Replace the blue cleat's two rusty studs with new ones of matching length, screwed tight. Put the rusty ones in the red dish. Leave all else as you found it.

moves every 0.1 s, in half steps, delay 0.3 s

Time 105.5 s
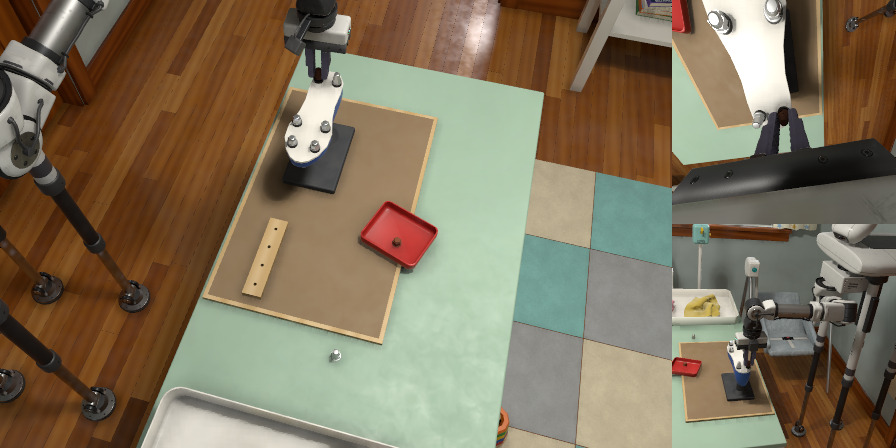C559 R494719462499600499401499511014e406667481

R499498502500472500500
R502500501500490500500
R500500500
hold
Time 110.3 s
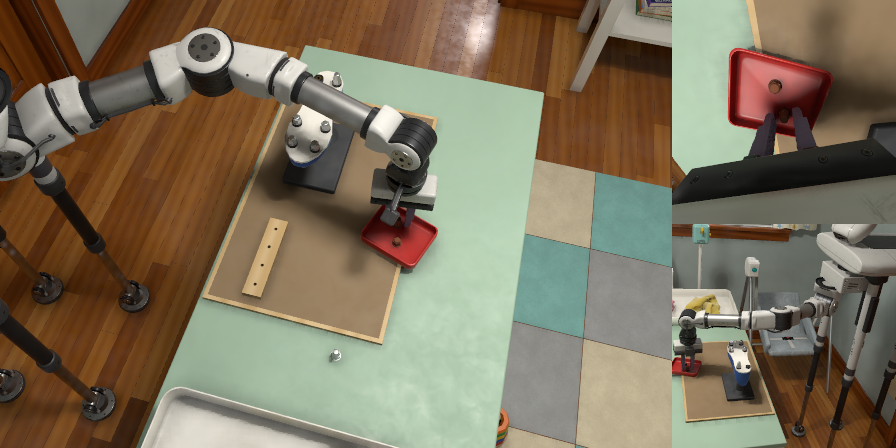C559 R532753402499600499401500515024e450689440

R451496397500546500500
R451498397500546500500
R451500397499546502500e513506466
R451498397499546502500
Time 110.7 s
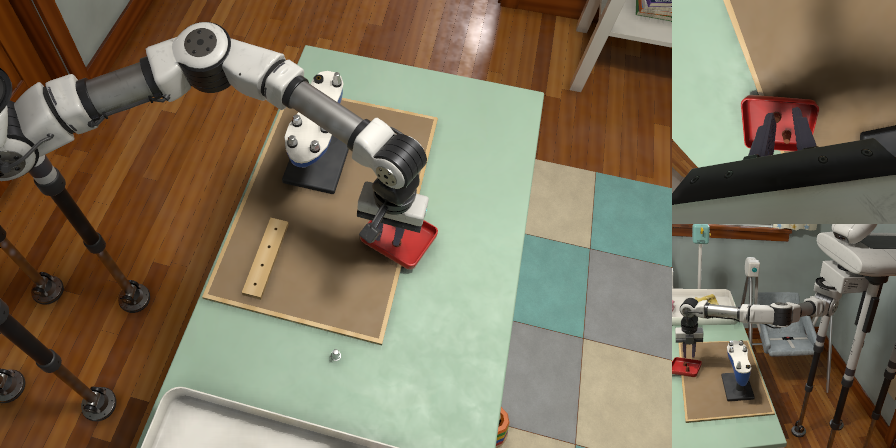C559 R525749387500600500406500533024e450685438

R450498396500546500500
R449498398500546500500
R453500403500544500500
R459504408500540500500
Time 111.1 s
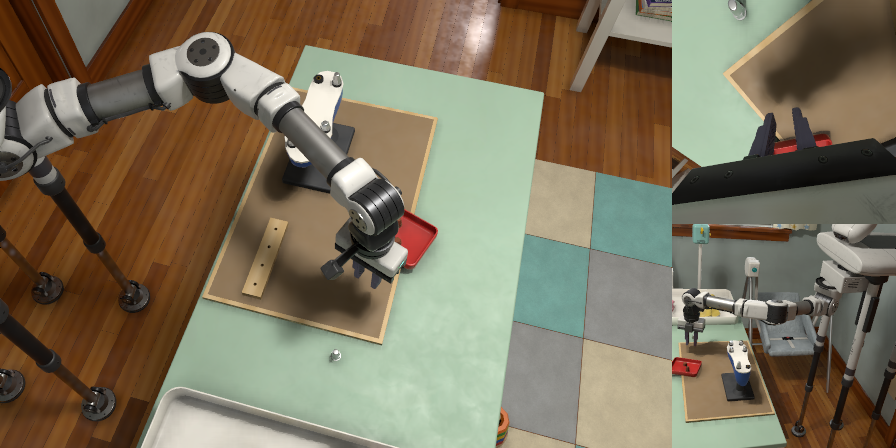C559 R515749366499600500421499562024e453685431

R465508421500530500500
R471512439499520502500
R484516465499510502500
R492516486
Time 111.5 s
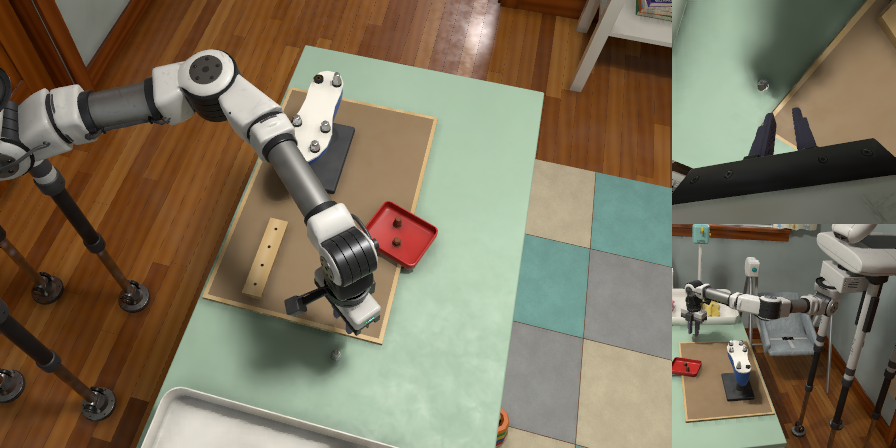C559 R506749347500600501444499583024e455685421

R499510497
R500504500498500499500
hold
hold
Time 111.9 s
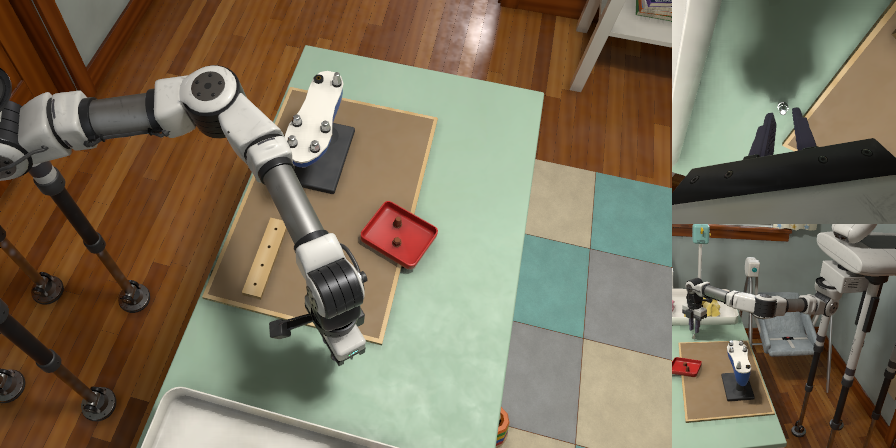C559 R501751338499600501452499588024e456687416

hold
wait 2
R503514499
R505528499
R503536499
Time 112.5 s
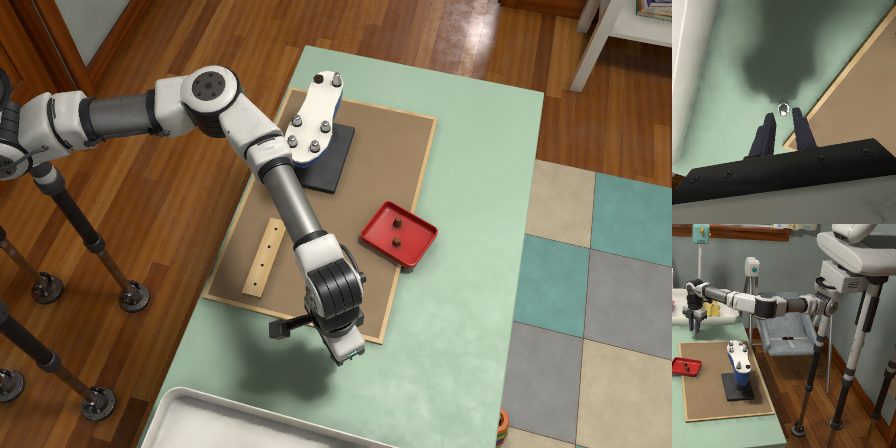C559 R501752338499600500452500588024e456687416

R502534501
R502526501
R503516499
hold
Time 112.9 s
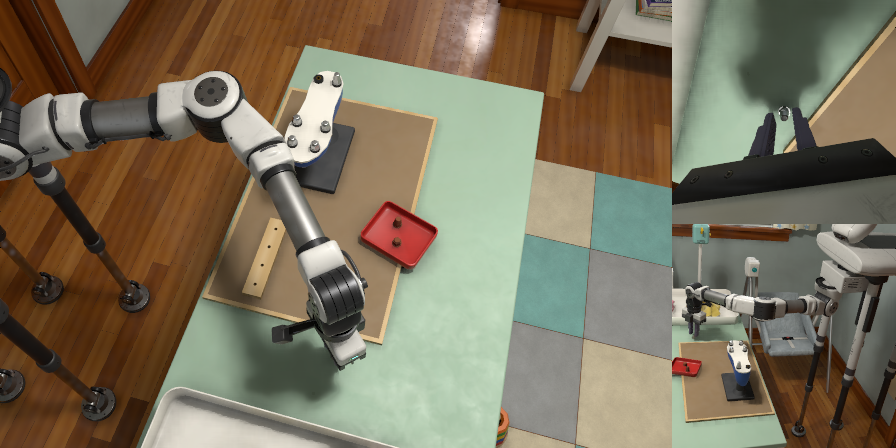C559 R502757338499600500452500588024e456689415

R500502500
hold
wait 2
R500500500500500500476
hold
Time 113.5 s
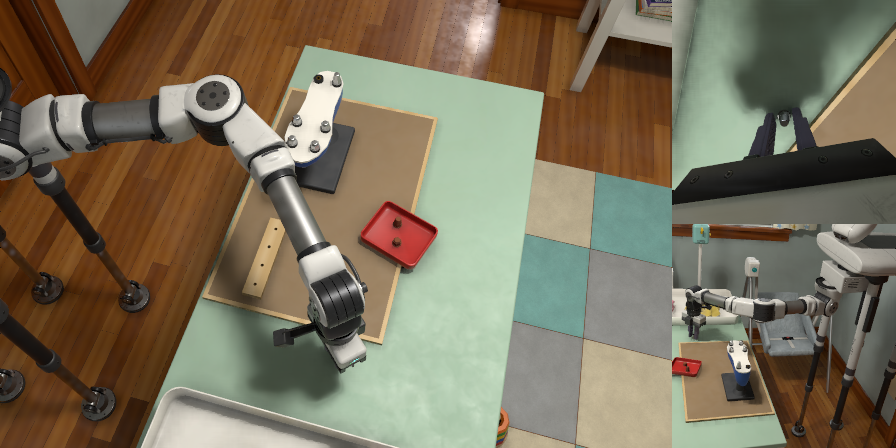C559 R502760338499600500452500588024e456691415

hold
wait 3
R501490503
R499472506
R499452522500498500500
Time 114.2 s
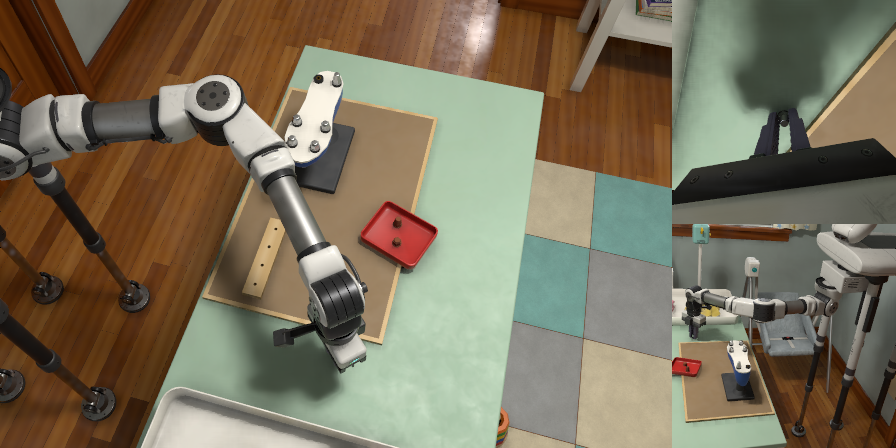C559 R502760338499600500452500588015e456691415

R499440546500496500500
R498436571500488500500
R496434590502480501500
R493434598502472501500
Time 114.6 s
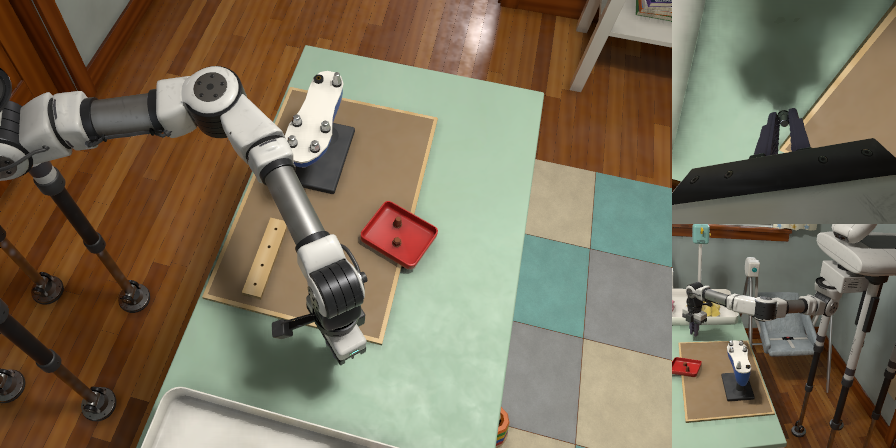C559 R502754341500600500451500587015e456688417

R492436600499468502500
R492438600500466500500
R495440599502466501500
R493440598502464501500
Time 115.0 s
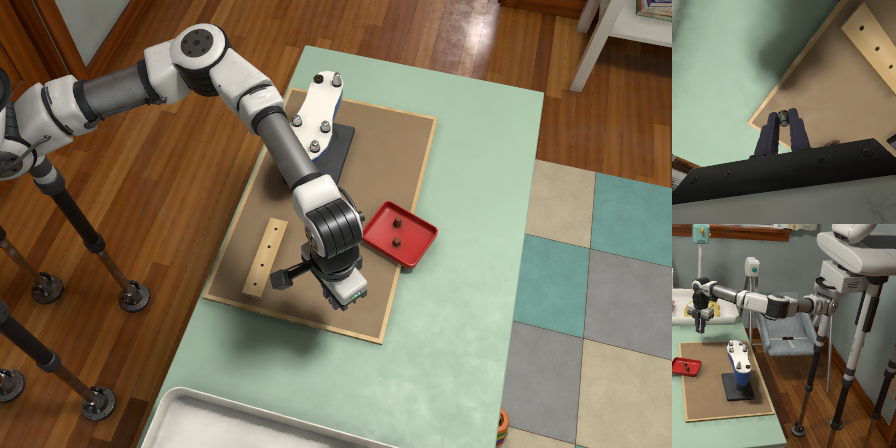C559 R501740359500600500439500579015e451680432

R491442602499462502500e454472566
R490440603499460502500e450472566
R493440603502460501500e452472555
R494438601502458501500e448464549
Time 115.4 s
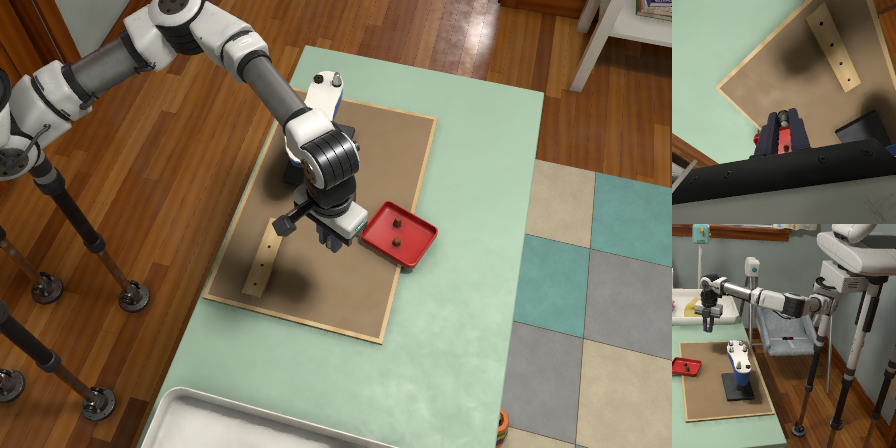C559 R500728379500600500421500562015e443672447

R491438602500456500500e446466545
R491444606500454500500e448484549
R492456613500452500500e454506552
R491474618501452503500e452506551
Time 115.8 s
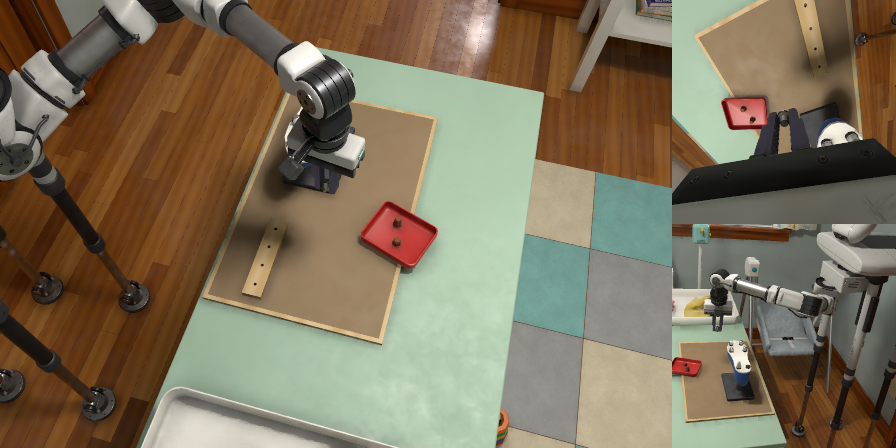C559 R498716399499600500407500536015e433666459

R490488619501450503500e448498546
R489496618502450501500e446496540
R492500620501448498500
R494500617500450500500
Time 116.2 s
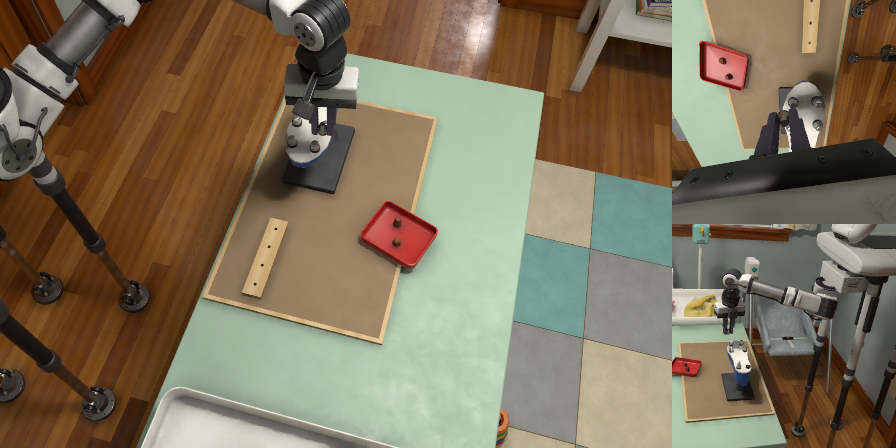C559 R497708422499600499400499504015e423665469

R496500614500450500500
R495504599502458501500
R496508581502468501500
R499512557500480500500
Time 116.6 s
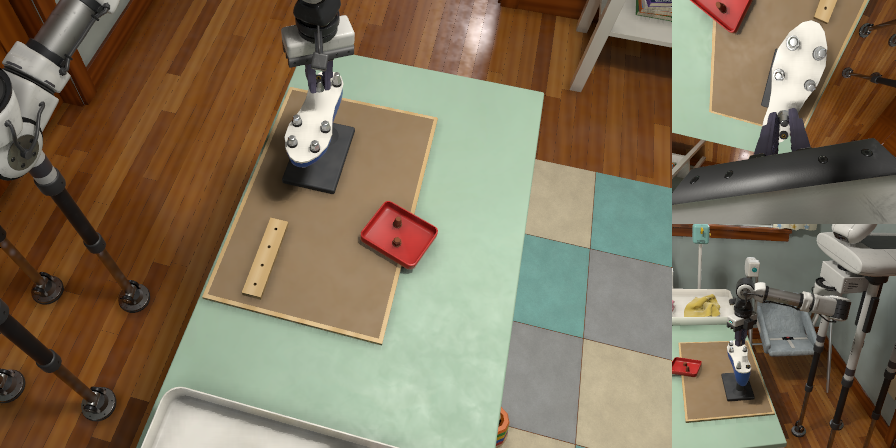C559 R495708446500600499405499469015e412664477

R499516534500490500500
R498514515
R500508504
hold
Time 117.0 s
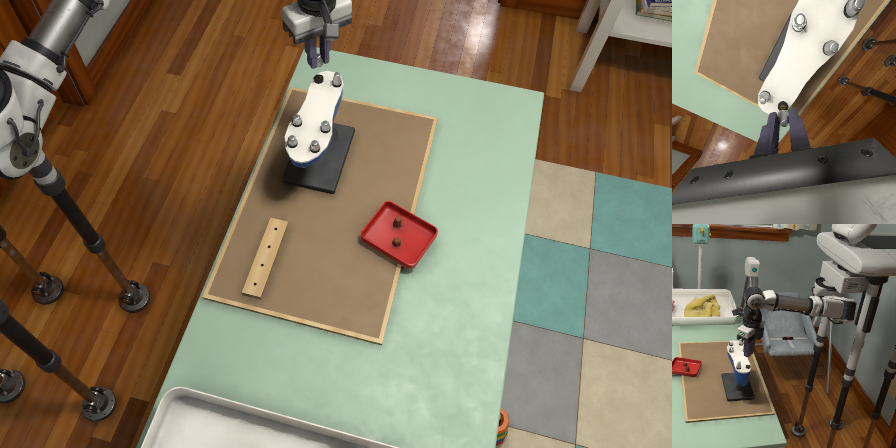C559 R495709461500600499413499450015e407665480

hold
hold
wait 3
R501512498
R501522498
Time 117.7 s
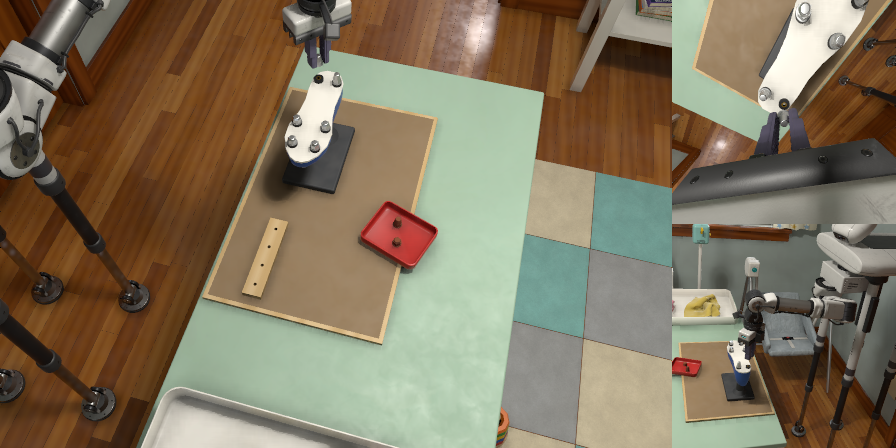C559 R495711462500600499414499450015e407666480

R501528498
R498524499
R497518501
R499512502
hold
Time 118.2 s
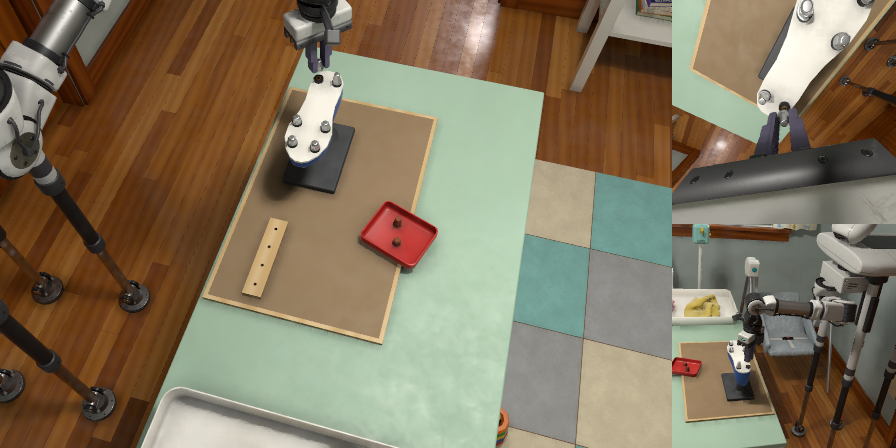C559 R495714462500600499414499450015e407667481

hold
hold
hold
hold
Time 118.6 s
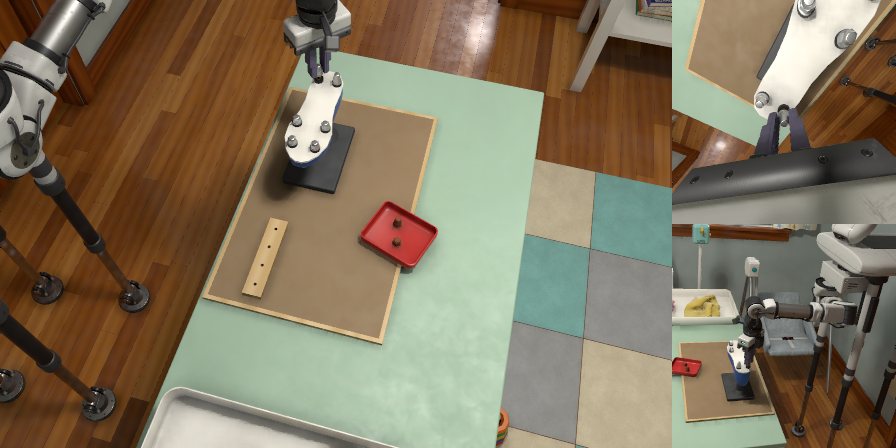C559 R495717462500600499414499450015e407668482

R501502498
hold
R501506498
R500508500
R500510500
R500508500
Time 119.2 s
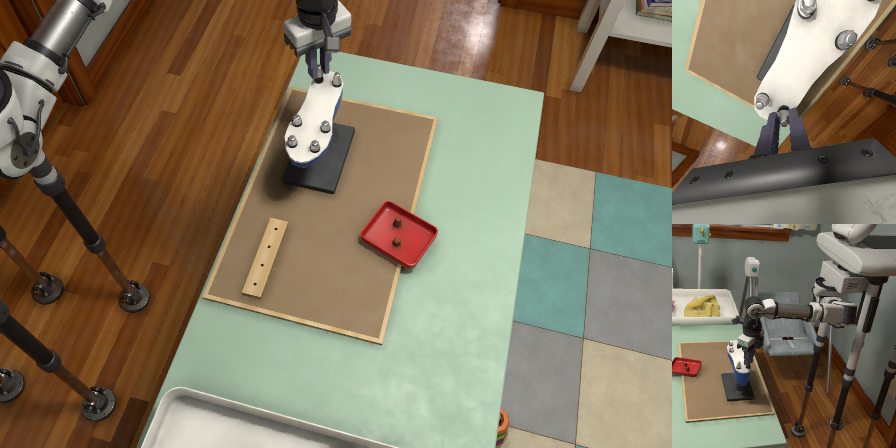C559 R495717462500600499414499450015e407668482

R500506500
hold
hold
R498500499
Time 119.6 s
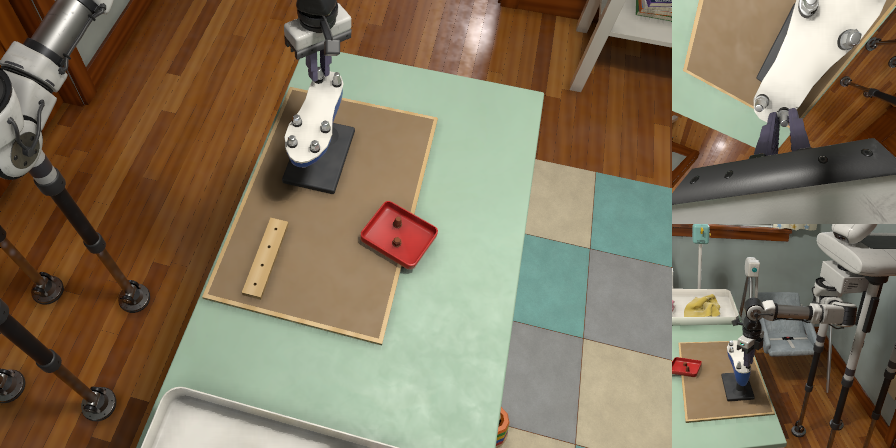C559 R495719462500600499414499450015e407669482

R498498499
R500494500
R499490502
R500492500
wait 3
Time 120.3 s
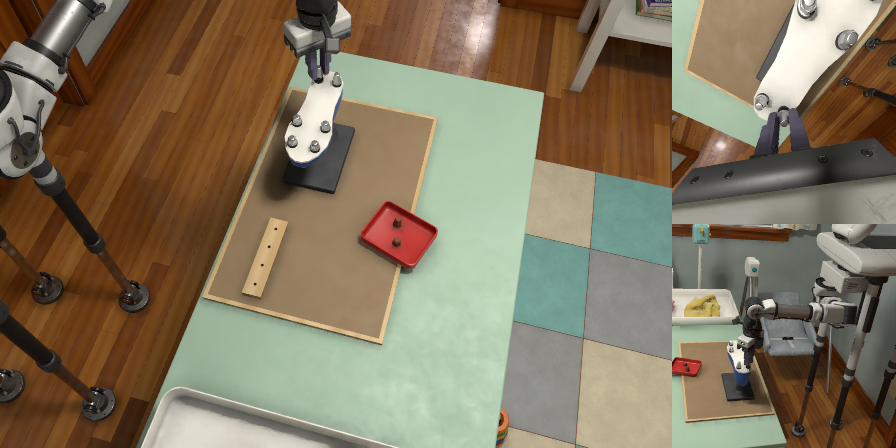C559 R495718462500600499414499450015e407668482

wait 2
R500502500
R500506500
R499508502
R499510502
R500508500
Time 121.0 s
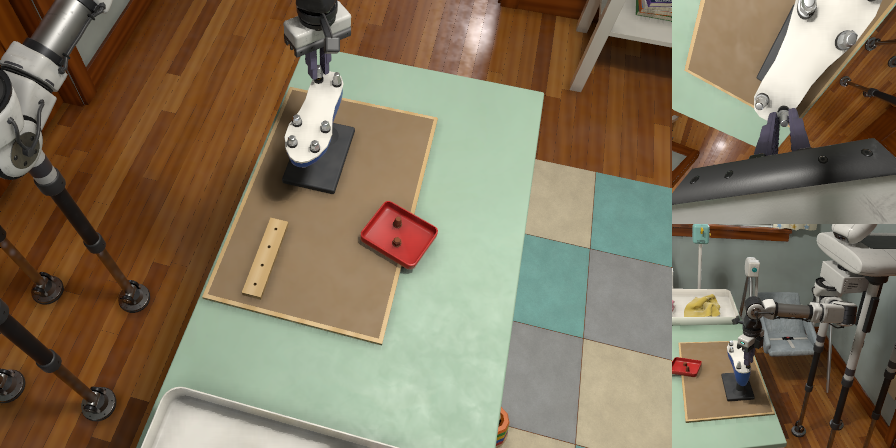C559 R495718462500600499414499450015e407668482

R500506500
hold
hold
R500504500500536500500
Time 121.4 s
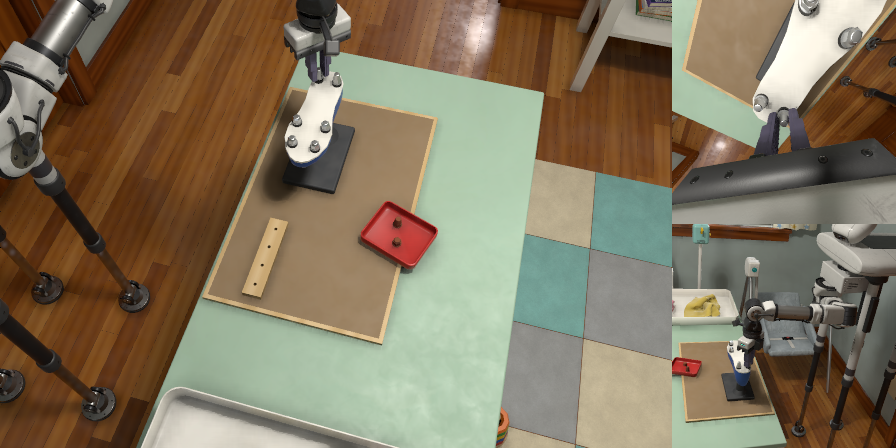C559 R495719462500600499414499450015e407669482

R500504500501574498500
R500504500500602500500
R500504500500612500500
R500506500500620500500
R500506500500622500500
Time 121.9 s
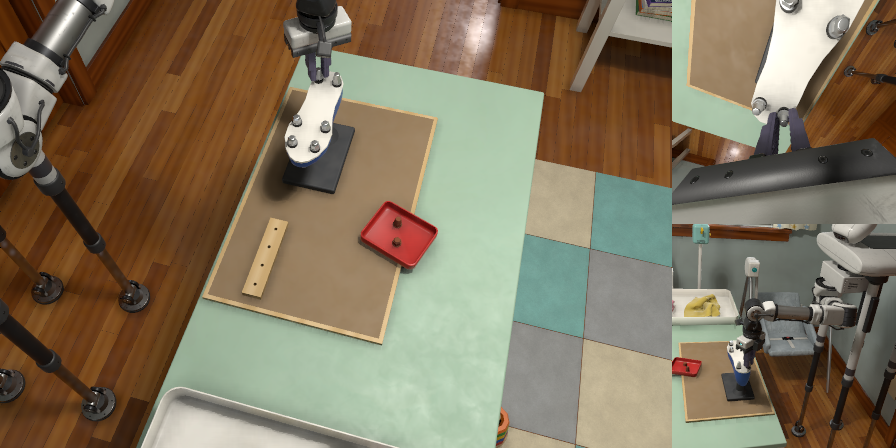C559 R495719462500600499404499471015e407670482

R500506500500622500500e505530507
R500506500500620500500
R500506500500620500500
R500506500500622500500
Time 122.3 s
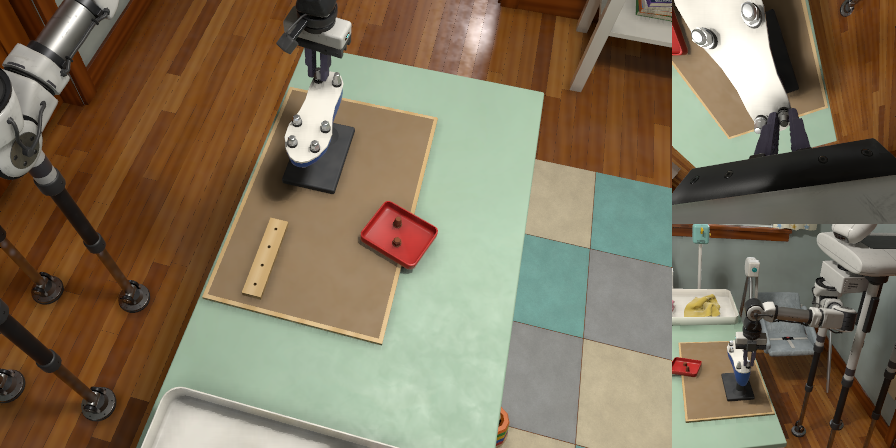C559 R494719462499600500412499548015e408674483

R502506501499622502500
R503506499499622502500
R503506499500620500500e498492499
R503506499500620500500
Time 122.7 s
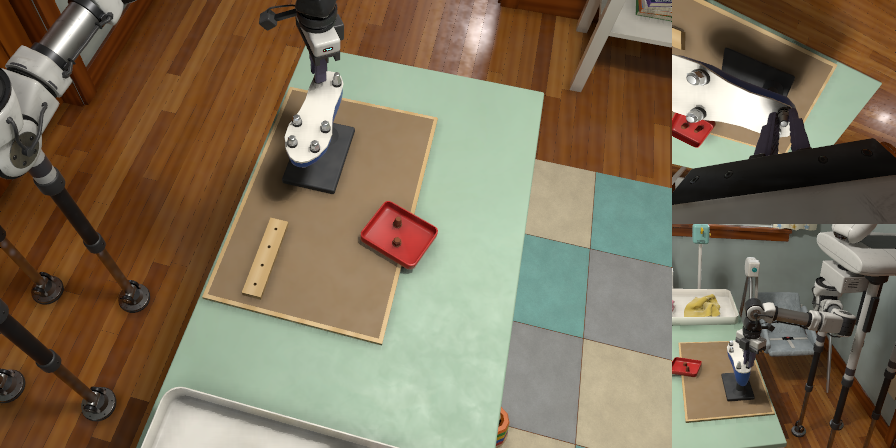C559 R494719462500600501477499597015e408678484

R503506499500622500500
R501506498500622500500
R501506498498620499500
R501506498500620500500e498492499
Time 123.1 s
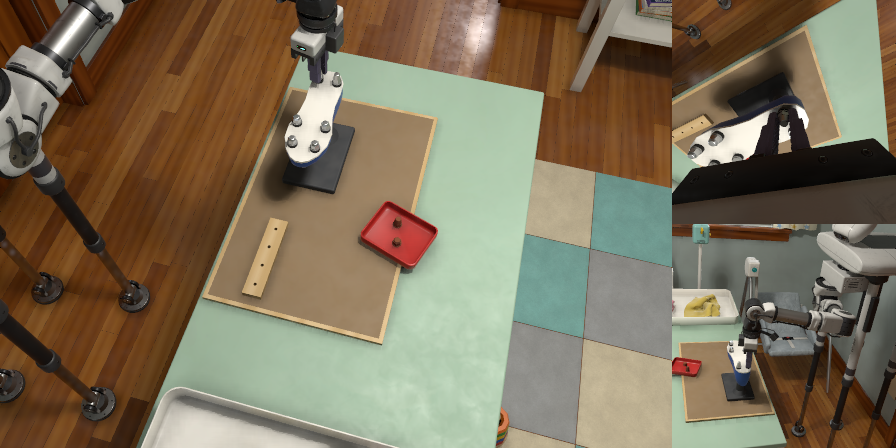C559 R494720462500600501556499583015e409678484

R501506498500622500500
R501506498499622502500
R501504498499620502500
R501504498499620502500
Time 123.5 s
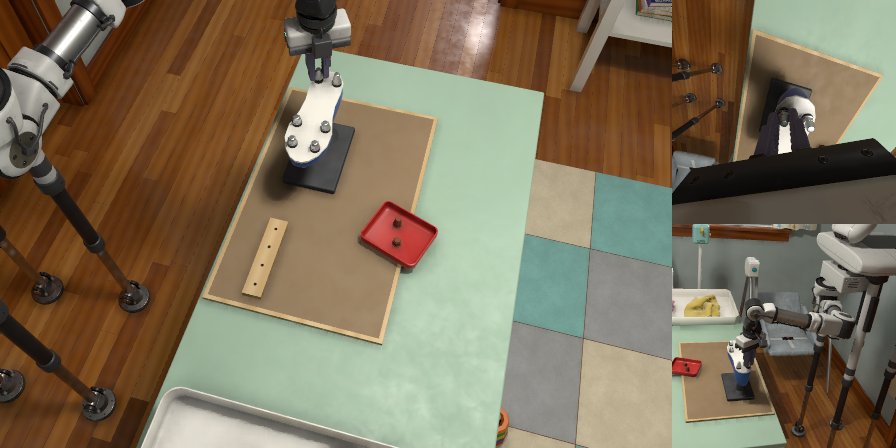C559 R494720463501600501599499514015e409679484

R501502498500622500500e496488500
R501500498500620500500
R500498500500610500500
R498498499499594502500
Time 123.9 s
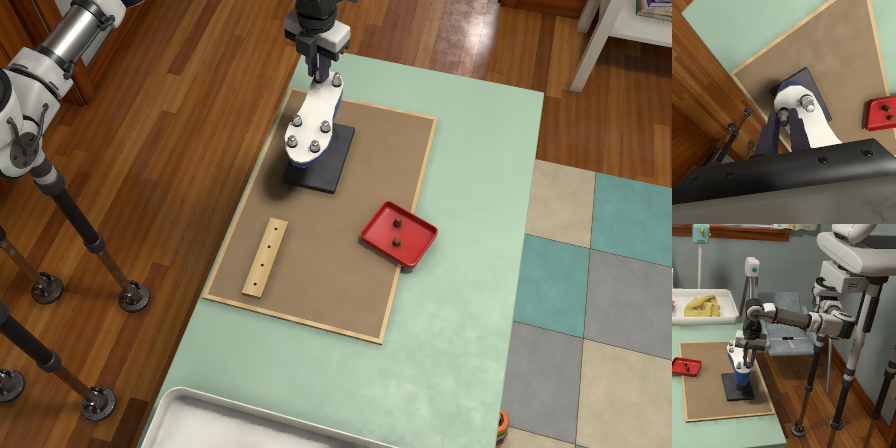C559 R495720462501600501577500436015e409681484

R498498499500560500500
hold
hold
hold
